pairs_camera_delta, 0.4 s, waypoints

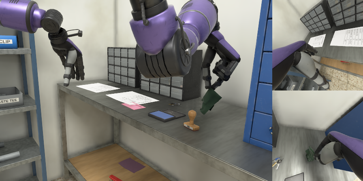R 348 -25 966, -25 94 21, 97 25 6, 0, tips 27 72 215, 29 96 217, 12 78 110, -18 75 98, -39 73 89. L -350 -63 1175, -1 98 22, -11 21 -97, 168, tips 26 19 216, 37 -182 218, 7 -183 219, -22 -184 213, -49 -181 180. Camera 1207, 1 -98 -22

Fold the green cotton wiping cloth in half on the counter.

R: position x=+5 y=+10 z=+1 rotation rx=-0.1 ry=+1.9 rz=-8.4 grip=+1 thumb thumb_x=+1 thumb_y=+14 thumb_z=-5 index index_x=+2 index_y=-14 index_z=-5 middle middle_x=+0 middle_y=+0 middle_z=+0 ring ring_x=+0 ring_y=+1 ring_z=-1 little little_x=+1 little_y=-1 little_z=+0 | L: position x=+0 y=+0 z=+0
